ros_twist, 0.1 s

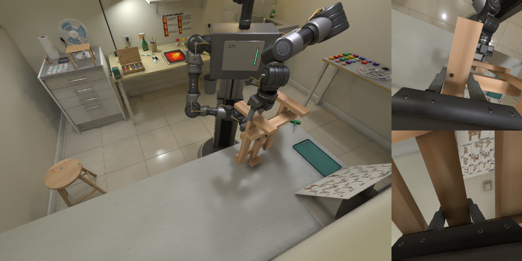R 480 116 251, 83 56 2, -56 83 0, 48. L 533 24 448, -13 -9 -99, -57 82 0, 47. Base. Camera 1135 -186 975, -69 -6 -73, -7 100 -2

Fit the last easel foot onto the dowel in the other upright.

right_twist: {linear: {x: 0.000, y: 0.000, z: 0.000}, angular: {x: 0.00, y: 0.00, z: 0.00}}
right_gripper: {position: 0.038}
left_twist: {linear: {x: -0.003, y: 0.001, z: -0.004}, angular: {x: -0.03, y: -0.01, z: 0.01}}
left_gripper: {position: 0.068}
cmd_vel: {linear: {x: 0.000, y: 0.000}, angular: {z: 0.00}}
